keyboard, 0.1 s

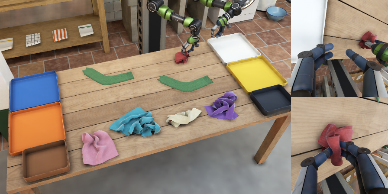R 298 1326 1661, -49 85 -19, -79 -53 -31, 5, tips 0 -18 145, 12 5 147, -12 4 147. L 528 1232 1749, -33 93 -17, -83 -37 -41, 29, tips 0 24 146, 12 -22 147, -12 -23 147. Base. Camera 1393, 0 74 67, 100 0 0

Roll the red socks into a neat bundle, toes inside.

R> a1 f4 x5
